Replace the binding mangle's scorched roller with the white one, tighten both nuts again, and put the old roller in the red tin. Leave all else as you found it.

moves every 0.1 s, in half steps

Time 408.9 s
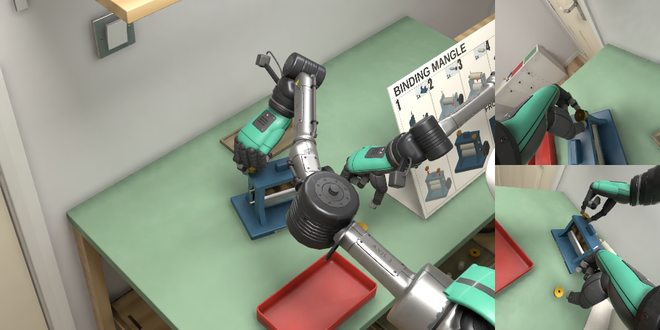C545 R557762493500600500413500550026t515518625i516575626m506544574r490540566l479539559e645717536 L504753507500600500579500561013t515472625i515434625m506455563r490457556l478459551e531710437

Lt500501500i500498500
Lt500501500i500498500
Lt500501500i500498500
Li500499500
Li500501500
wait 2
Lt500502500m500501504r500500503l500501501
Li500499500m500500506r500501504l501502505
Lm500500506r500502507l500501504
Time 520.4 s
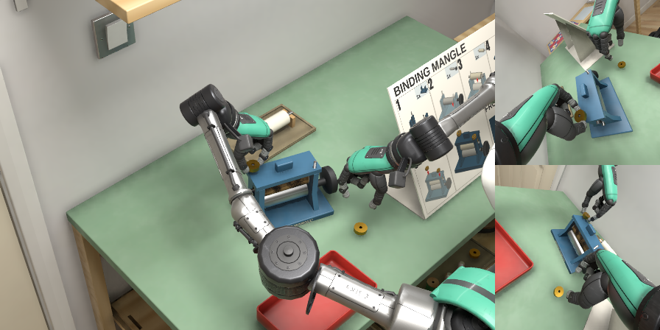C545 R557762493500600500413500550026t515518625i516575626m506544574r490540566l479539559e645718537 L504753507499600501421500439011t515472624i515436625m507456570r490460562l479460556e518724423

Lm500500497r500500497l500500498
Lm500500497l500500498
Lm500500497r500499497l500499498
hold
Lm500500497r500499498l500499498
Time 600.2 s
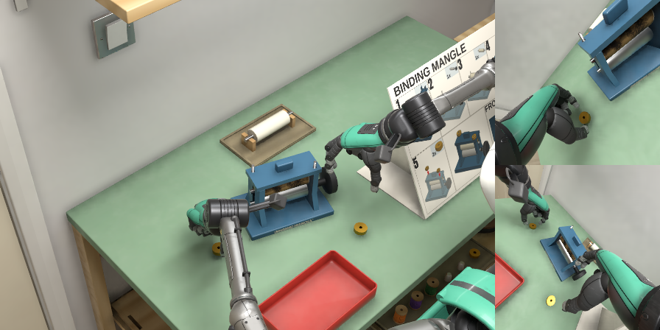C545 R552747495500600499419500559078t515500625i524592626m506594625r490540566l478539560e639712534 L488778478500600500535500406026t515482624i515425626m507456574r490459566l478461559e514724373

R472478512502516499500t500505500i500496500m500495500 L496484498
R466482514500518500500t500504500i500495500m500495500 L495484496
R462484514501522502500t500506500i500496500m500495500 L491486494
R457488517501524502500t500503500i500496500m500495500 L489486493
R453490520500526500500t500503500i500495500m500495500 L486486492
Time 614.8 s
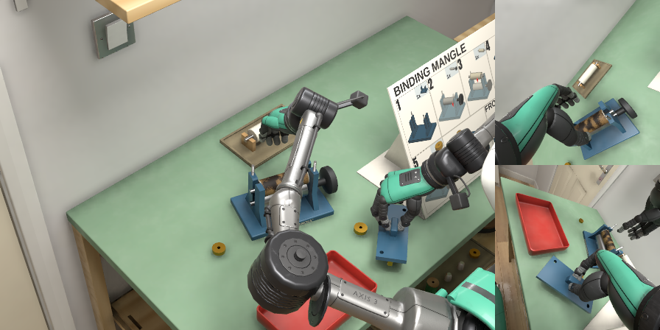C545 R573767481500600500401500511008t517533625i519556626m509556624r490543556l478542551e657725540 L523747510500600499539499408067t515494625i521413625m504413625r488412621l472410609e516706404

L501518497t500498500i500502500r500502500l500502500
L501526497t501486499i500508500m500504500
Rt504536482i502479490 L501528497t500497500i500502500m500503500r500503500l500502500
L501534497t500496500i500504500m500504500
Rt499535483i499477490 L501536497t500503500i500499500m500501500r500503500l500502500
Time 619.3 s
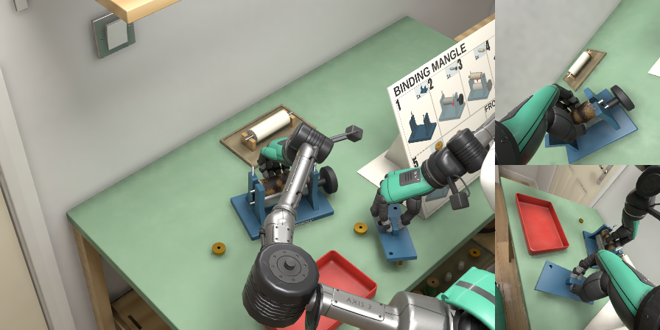C545 R573767481500600500401500511008t512533625i522554626m509557624r490543556l478542551e657725540 L523767510500600499539499408031t515476624i521431625m504431625r488431622l472434609e514713404

Rt510526490i498485493 L501488497t501483495i500510497m500506498
Rt509525491 L501484497
Rt507523492m500490495 L502484499t501483496i500509498
Ri494485494m500492496 L502484499
Rt505523492i495486494 L501484497
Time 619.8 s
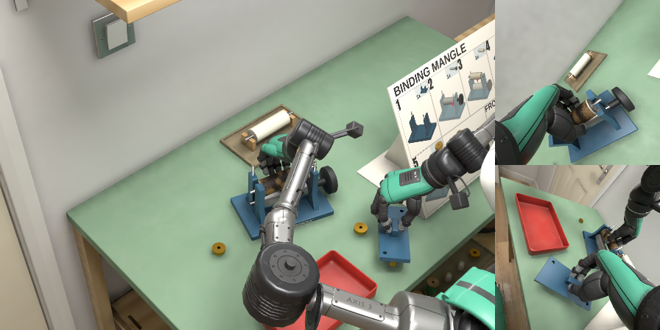C545 R573767481500600500401500511009t517531625i525555626m506555624r490543556l478542551e657725540 L523764510500600499539499408031t515477624i521432625m504431625r488431622l472434609e514712404

Rt505522492i496486494m500494497 L501486497
Rt503522493i497486494 L500482500
Ri496486494 L500478500
L502476499
L502480499
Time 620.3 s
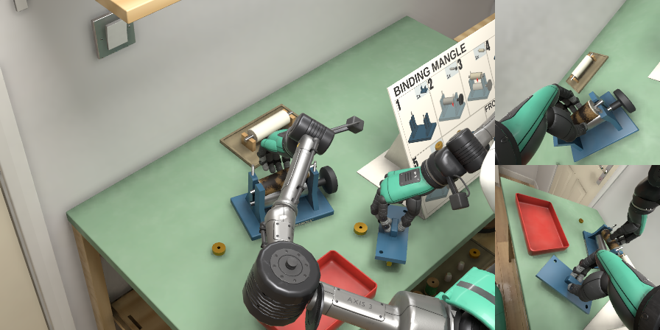C545 R573767481500600500401500511009t518532625i523556626m506555623r490543556l478542551e657725540 L523760510500600500539500408027t515474624i521432625m504433625r488434621l472434609e514711403

Rt503521493m500496498 L501488502t502484496i499511497m500505499l500503500
L501490502t501493498i500505499m500503500l500504500e503490501
L500488500t500496499i500503500m500503500r500501500l500504500
L500500500t498509504i500496503m500501502r500503501l500504500
Lt498508504i500498502m500502501r500504501l500505500
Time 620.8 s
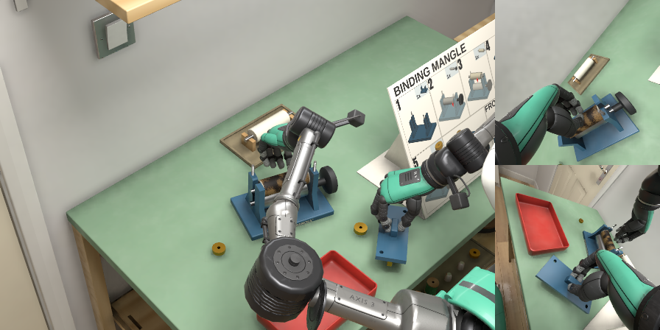C545 R573767481500600500401500511009t518532625i523556626m506555624r490543556l478542551e657725540 L523758510500600499539500408004t516460621i521442624m504439624r488435621l472439609e515709404

Lt499505503i500501501m500503501r500504500l500505500
Lt500499501i500504500m500505500r500505500l501506500
Lt500496500i500504500m500504500r500505500l501505500
Lt500496500i500504500m500505500r500505500
Lt500496500i500504500m500505500r500505500
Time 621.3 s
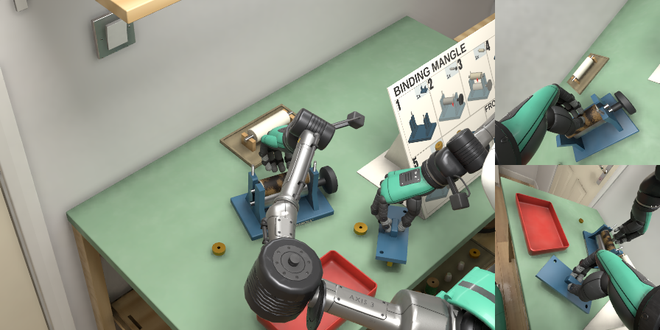C545 R573767481500600500401500511009t518532625i523556626m506555624r490543556l478542551e657725540 L523759510500600499539500408003t515462624i521444625m504445625r488443622l473447609e515710404

Lt500505500i500494500m500494500r500496500l500493500
Lt500512500i500488500m500487500r500489500l500488500
Lt500515500i500485500m500484500l500483500
L502498499t500510500r500490500l499488500
Ll500492500
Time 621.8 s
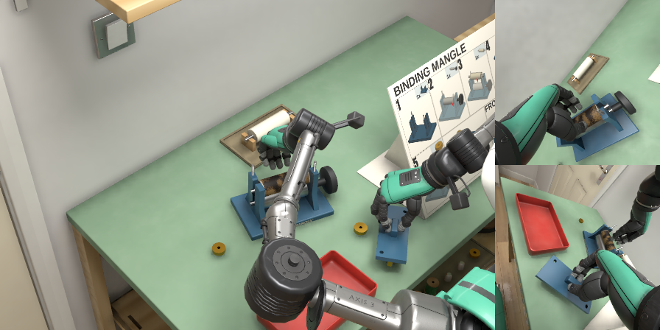C545 R573767481500600500401500511009t518532625i523556626m506555624r490543556l478542551e657725540 L523759510500600499539499408029t515475624i521431625m504431625r488433622l472431609e515710404

Ll500497500
hold
hold
Lt500504500i500496500m500497500r500497500l500496500
Lt500509500i500491500m500491500r500491500l500491500
Lt500512500i500489500m500488500r500489500l501491500
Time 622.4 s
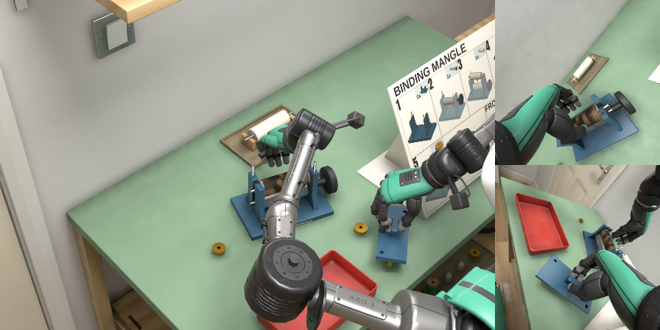C545 R573767481500600500401500511009t518532625i523556626m506555624r490543556l478542551e657725540 L523759510500600499539499408043t515482624i521424625m504424625r488423622l472421610e515710404

Li500492500l500492500
Lm500496500
hold
Lr500499500
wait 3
L500500500
L499504498
L499508498
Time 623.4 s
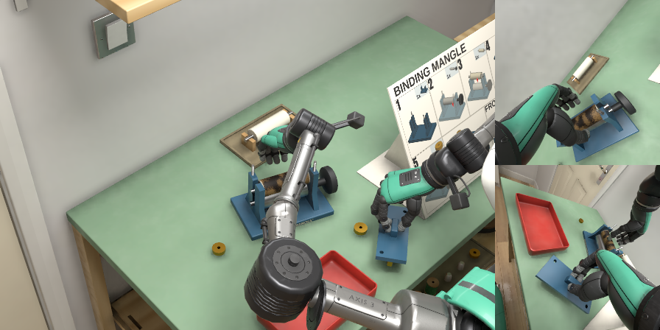C545 R573767481500600500401500511009t518532625i523556626m506555624r490543556l478542551e657725540 L523759510500600499539500408056t515489624i521418625m504418625r488417622l472415610e515710404

L500510496
L500510496
L501512497
L501512497
L501512497
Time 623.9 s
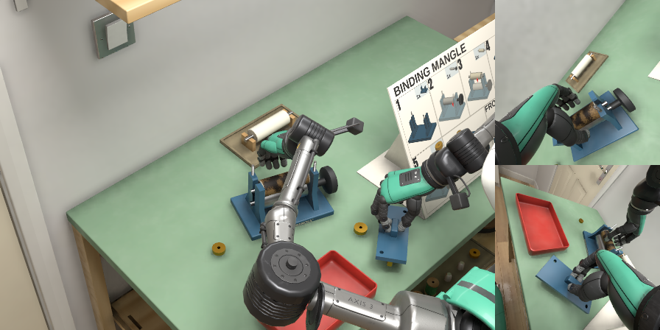C545 R573767481500600500401500511009t518532625i523556626m506555624r490543556l478542551e657725540 L523762509500600499539499408056t515489624i521418625m504418625r488417622l472415610e514711403

Rt502520493 L500510500
L502510499
L502510499
L502510499
L500510500
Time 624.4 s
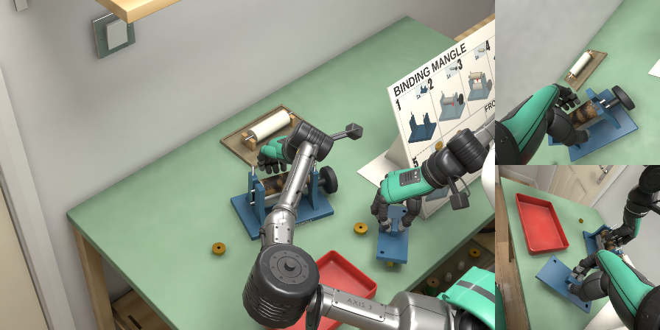C545 R573767481500600500401500511009t517532625i523556626m506555624r490543556l478542551e657725540 L523765509500600499539499408056t515489624i521418625m504418625r488417622l472415610e514712403

L500510500
L500510500
hold
L502502499
hold
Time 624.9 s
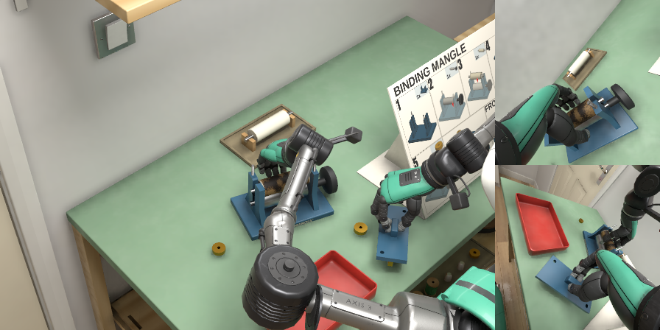C545 R573767481500600500401500511009t517532625i523556626m506555624r490543556l478542551e657725540 L523767509500600499539500408056t515489624i521418625m504418625r488417622l472415610e514713403

hold
Lt500497500i500502500m500502500r500502500l500501500
Lt500494500i500505500m500505500r500505500l500504500
Lm500505500
Lt500495500i500505500m500505500r500505500l500503500
Lt500496500i500505500m500505500r500505500l500503500
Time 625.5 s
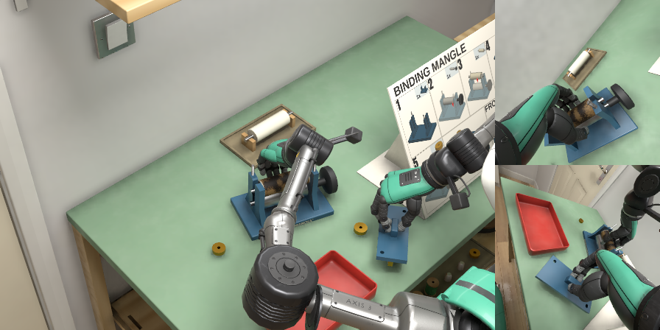C545 R573767481500600500401500511009t517532625i523556626m506555624r490543556l478542551e657725540 L523767509500600499539499408044t515483624i521424625m504424625r488423622l472420610e514713403

Li500505500m500505500r500505500l500503500
Lt500497500i500505500m500505500r500505500l500503500
Lt500497500i500505500m500505500r500505500l500503500
Lt500496500i500505500m500505500r500505500l500503500
Lt500496500i500501500m500502500r500506500l500504500
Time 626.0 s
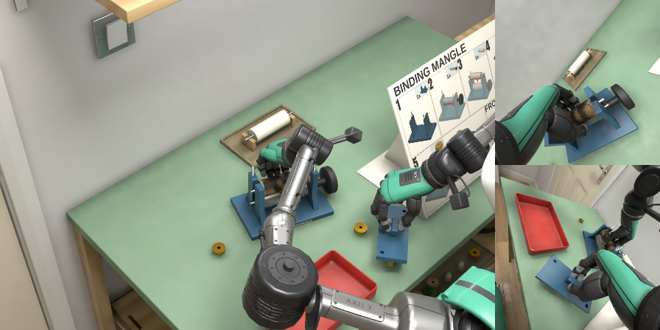C545 R573767481500600500401500511009t517532625i523556626m506555624r490543556l478542551e657725540 L522767509500600499539500408033t515478624i521431626m504430626r488430622l472425610e514713403

Lt500496500i500499500m500500499r500500499
Lt500496499i500504499m500502499r500502499l500506500
Lt501483495i500511497m500506498r500504499l500508500
Lt503471490i499518495m500510497
Lt503468488i499519494m500511496r500506499
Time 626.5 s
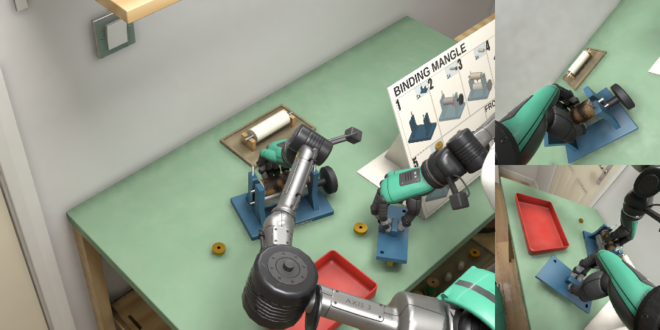C545 R573767481500600500401500511009t517532625i523556626m506555624r490543556l478542551e657725540 L523767509500600499539499408028t515475624i521432625m504431625r487431622l472432610e514713403

Lt503468488i499519494r501506498l501503499
Lm501511497l501504499
Ll501503499
Lt503468488
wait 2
L501496497
L501494497
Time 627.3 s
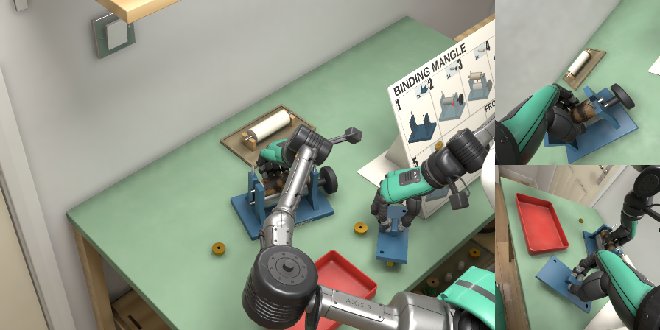C545 R573767481500600500401500511009t517532625i523556626m506555624r490543556l478542551e657725540 L522767509500600499539499408028t515475624i521432625m504432625r488431621l472433609e514713403

L501490497
L499488498
L499490498
L501490497r500505499l500501500
L501490497
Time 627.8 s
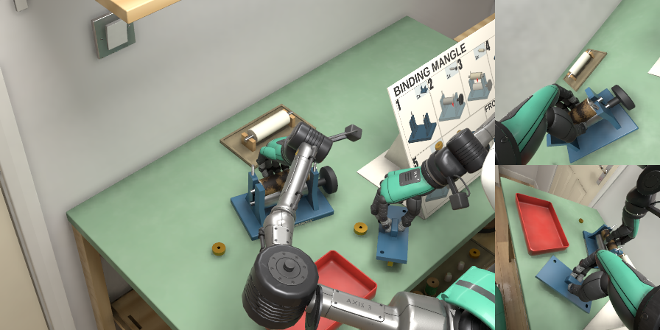C545 R573767481500600500401500511009t517532625i523556626m506555624r490543556l478542551e657725540 L522766509500600499539499408028t515475624i521432625m504432626r488431622l472434609e514713403

L501488497
hold
L502492499
hold
hold
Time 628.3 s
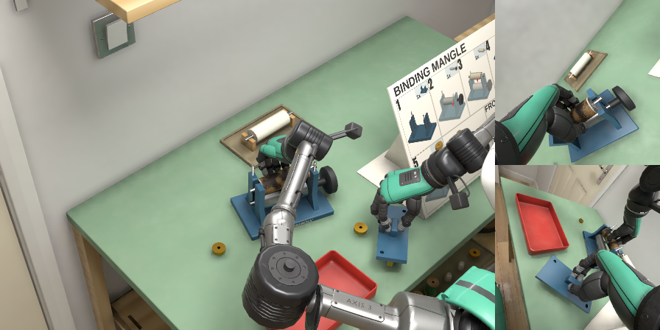C545 R573767481500600500401500511009t517532625i523556626m506555624r490543556l478542551e657725540 L522765509500600499539499408028t515475624i521432625m504432626r488431622l472434609e514713403

hold
L502496499
L501490497
L501486497
L501484497
L501486497
L501484497
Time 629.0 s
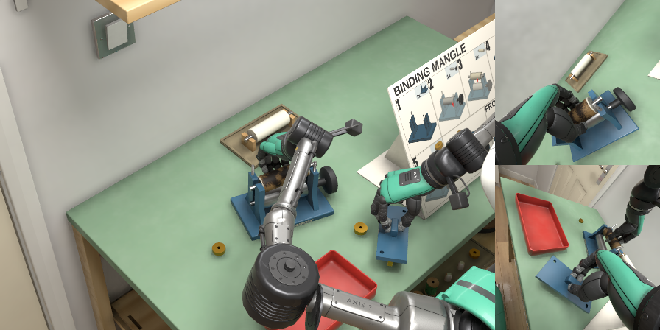C545 R573767481500600500401500511009t517532625i523556626m506555624r490543556l478542551e657725540 L522762509500600499539499408028t515475624i521432625m504432626r487430622l472434609e514712403

L502484499
L502484499
L502484499
L502486499
L503486498
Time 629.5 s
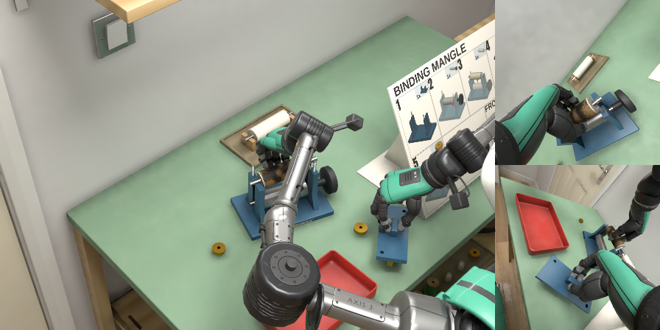C545 R573767481500600500401500511009t517532625i523556626m506555624r490543556l478542551e657725540 L522759509500600499539500408028t515475624i521432625m504432626r487431622l472434609e514711403

L503486498
L502484499
L501484502
L501486502
L500486500
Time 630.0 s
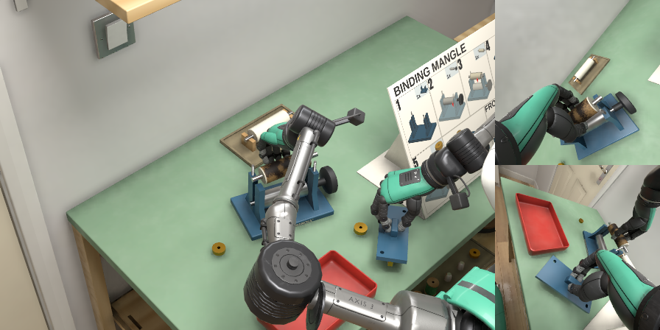C545 R573767481500600500401500511009t517532625i523556626m506555624r490543556l478542551e657725540 L523756509500600499539499408028t517475624i520432625m504432626r488432621l473434609e515710403

L502486499
L502486499
L502486499
L499486498t500468488m500510496l500501500
L499486498
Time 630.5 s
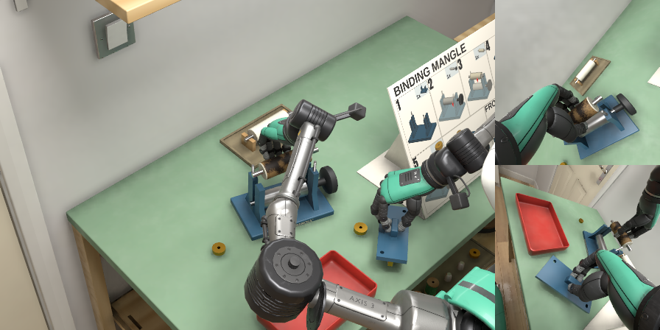C545 R573767481500600500401500511009t517532625i523556626m506555624r490543556l478542551e657725540 L523753509500600499539499408028t517475624i520432625m504432625r488432621l473435609e515709403

L499486498
L500486500
L502486499
L502486499
L500488500
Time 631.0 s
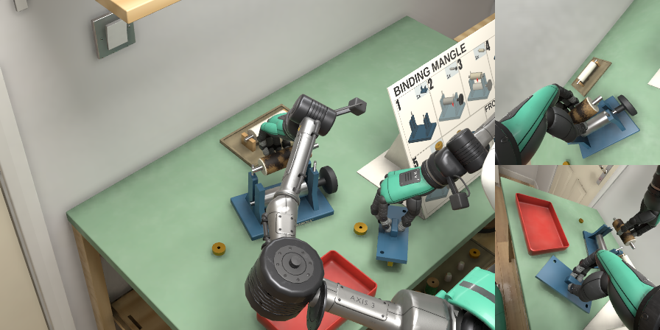C545 R573767481500600500401500511009t517532625i523556626m506555624r490543556l478542551e657725540 L522750509500600499539500408028t516475624i520432625m504432625r487432621l473435609e515708403

L500492500e503490498
hold
hold
hold
L504494491500498500500
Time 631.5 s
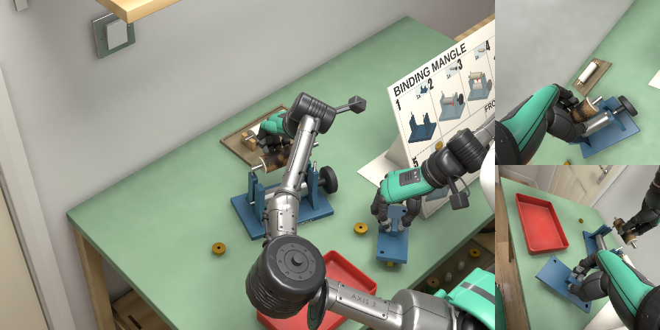C545 R573767481500600500401500511009t517532625i523556626m506555624r490543556l478542551e657725540 L522749509500600499539500408028t516475624i520432625m504432625r487432621l473435609e516707403

L506492482497496499500
L507488477496494498500
L509486476496494498500t499468488i500518495l500501500
L512488474496494498500
L512490469493492497500
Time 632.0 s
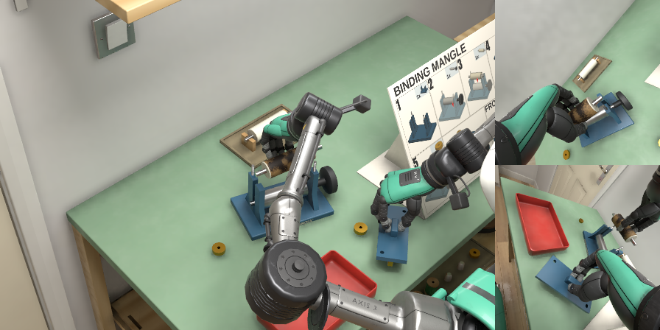C545 R573767481500600500401500511009t517532625i523556626m506555624r490543556l478542551e657725540 L524747504502600497544496410028t516475624i521432625m504432625r487432621l472435609e516706400

L512492467493492497500
L513496464493494497500
L514498458492494498500
L513500457491494496500
L514500454491492496500
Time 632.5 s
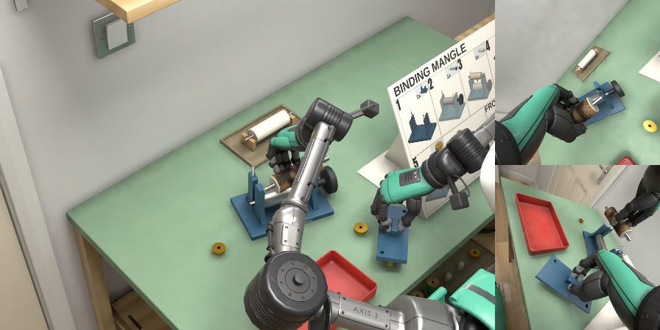C545 R573767481500600500401500511009t517532625i523556626m506555624r490543556l478542551e657725540 L528746493505599491549490414028t516475624i521433625m504432625r487432621l472435609e515706394

L514500451491492496500e501494471
L513500449491494496500
L511502449491494496500
L512506448491494496500
L513504449491492496500
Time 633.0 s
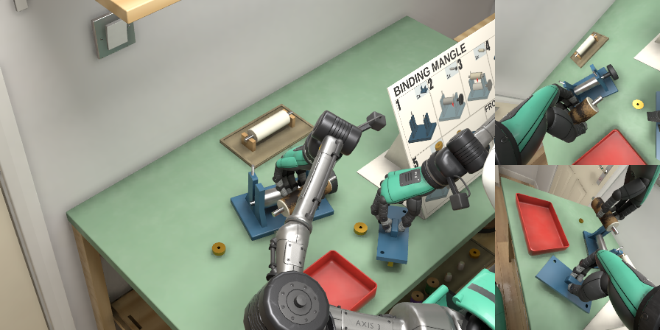C545 R573768481500600500401500511009t517532625i523556626m506555624r490543556l478542551e657725540 L531747480509598483554481418028t515475624i521433625m504432625r487432621l472435609e515706386

L513502449491492496500
L512504448491492496500
L513508445491494496500
L513514445490492495500e504508465
L515520444491492494500
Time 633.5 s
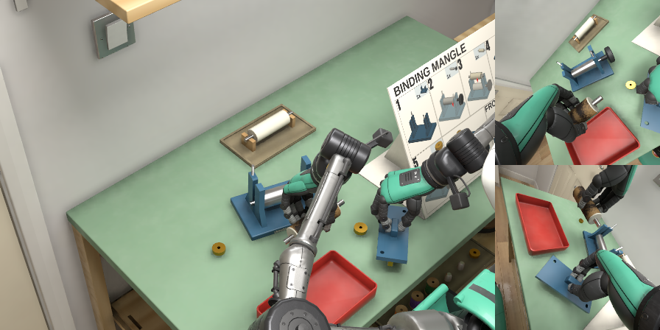C545 R573767481500600500401500511009t517532625i523556626m506555624r490543556l478542551e657725540 L534750466514596477559473424028t515475624i521433625m504432625r487432621l472435609e516708377

L516526446492492495500
L515528448492492495500
L513532452492492495500
L510534459492494495500
L508534467493496497500
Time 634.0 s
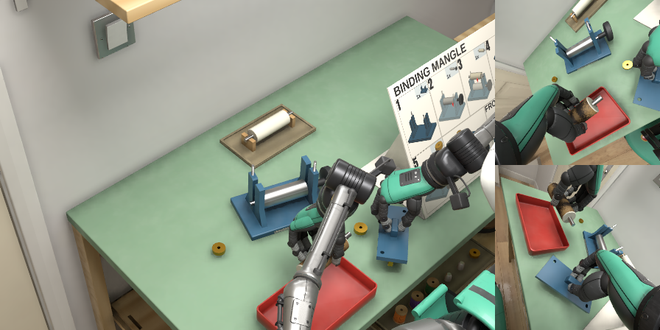C545 R573767481500600500401500511009t517532625i523556626m506555624r490543556l478542551e657725540 L538758452520594472563466430028t515475624i521433625m504432625r487432621l472435609e517714368

L506532475
L506532482497498499500
L507532489
L505532492
L504532495
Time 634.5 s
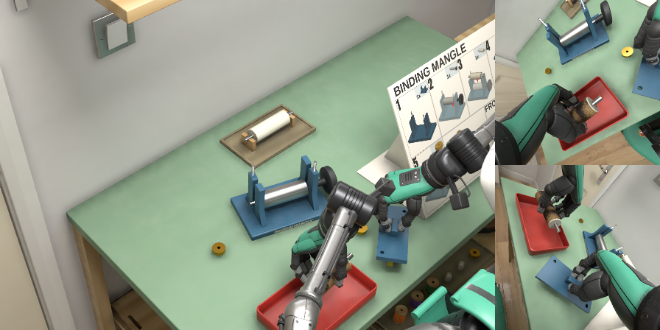C545 R573767481500600500401500511009t517532625i523556626m506555624r490543556l478542551e657725540 L539767448521593470564464432028t515475624i521433625m504432625r487432621l472435609e517718364

L501534497e501506494
L501532497
L502530496
L502528499
L502524499
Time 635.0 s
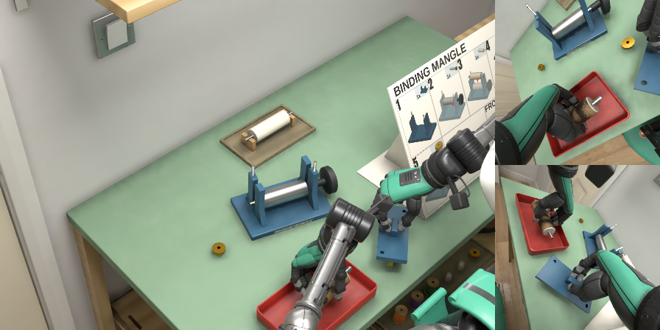C545 R573767481500600500401500511009t517532625i523556626m506555624r490543556l478542551e657725540 L540776447521593470564464432027t515475624i521433625m504432625r487432621l472435609e517720363

L502514499
Lt499468488l501502500
hold
hold
L500500500
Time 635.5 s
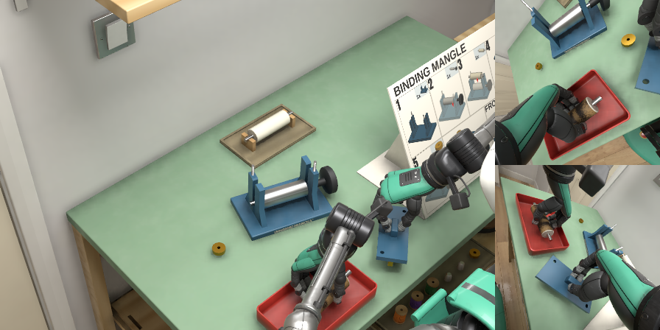C545 R573767481500600500401500511009t517532625i523556626m506555624r490543556l478542551e657725540 L540778447521593470564464432027t515475624i521433625m504432625r487432621l473436609e517721363

hold
L500502500
L500502500
L500504500
hold
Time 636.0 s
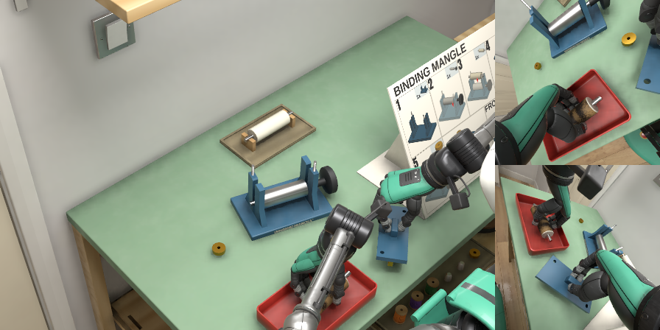C545 R573767481500600500401500511009t517532625i523556626m506555624r490543556l478542551e657725540 L540779447521593470564464432027t515475624i521433625m504432625r487432621l473436609e517721363

L500502500
L500504500
L500504500
L502504499
L503504501
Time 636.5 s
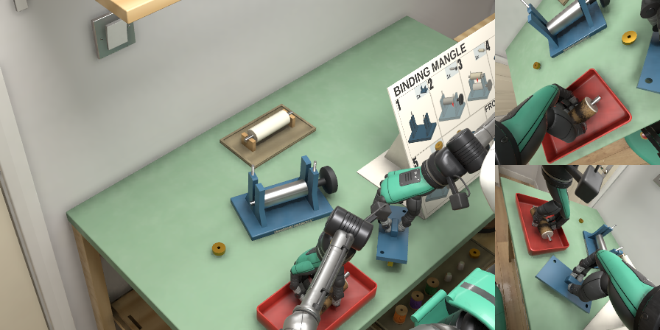C545 R573767481500600500401500511009t517532625i523556626m506555624r490543556l478542551e657725540 L540780447521593470564464432027t515475624i521433625m504433625r487432621l473436609e517722364

L503504501
L500502500
L500502500t500468488l499502499
L500502500
L502502499
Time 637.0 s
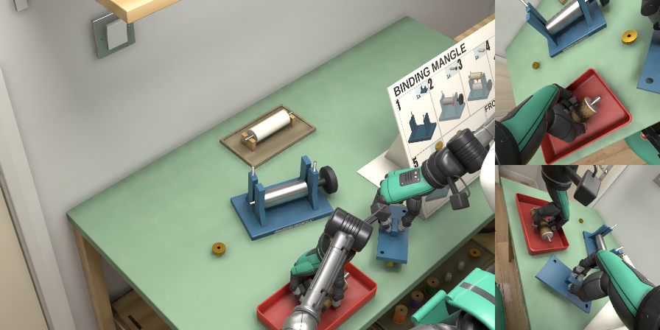C545 R573767481500600500401500511009t517532625i523556626m506555624r490543556l478542551e657725540 L540781448521593470564464432027t515475624i521434625m504433625r487432621l472437609e517722364

L502498499
hold
hold
Li500516495l501500500
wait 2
Lt500480494i499510497m500506498r500503500
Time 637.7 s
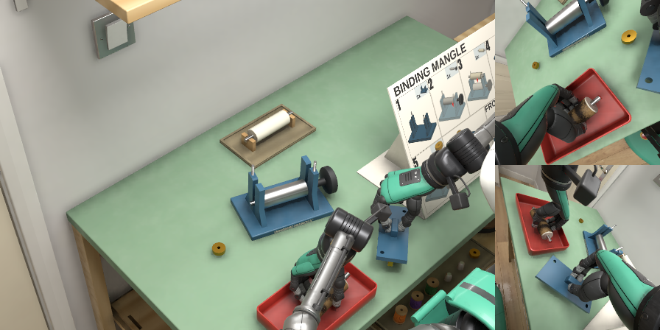C545 R573767481500600500401500511009t517532625i523556626m506555624r490543556l478542551e657725540 L540781447521593470564464432027t515475624i522434625m504433625r487432622l472436609e517722364

Lt500497500i500502500m500501500r500501500
Lt500501500i500499500m500499500r500499500l500499500
Lt500501500i500498500m500499500r500498500l500498500
L500498500t500501500i500497500m500498500r500497500l499497500
Lt500501500i500497500m500497500r500497500l499497500
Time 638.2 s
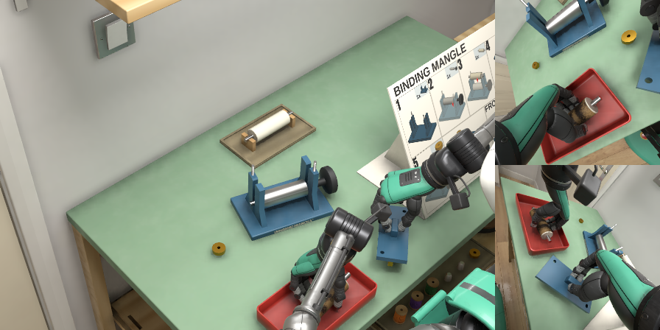C545 R573767481500600500401500511009t517532625i523556626m506555624r490543556l478542551e657725540 L540781447521593470564464432032t515478624i521432625m504431625r487429622l472434609e517722364

Lt500506500i500492500m500493500r500493500l500490500
Lt500507500i500489500m500493500l500488500
Lt500506500i499489500m500493500l501490500
Lt500502500i499490500l501495500
Lt500499500i500491501m501496500
